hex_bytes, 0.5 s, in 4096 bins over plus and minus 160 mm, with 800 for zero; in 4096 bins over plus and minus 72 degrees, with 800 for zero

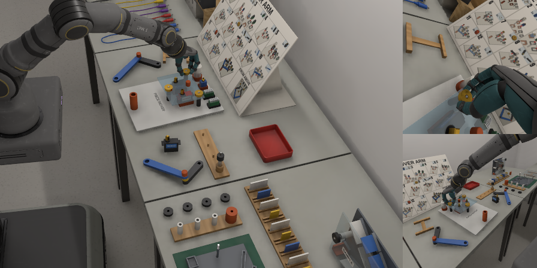R -7 1073 1354, 0 100 -2, 75 2 66, 18, tips 13 23 104, 17 55 105, 3 51 105. Camera 1134, 3 71 71, 100 -4 0

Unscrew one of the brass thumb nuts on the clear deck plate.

8088097EB7FE801374F688058117FD800800800800800800
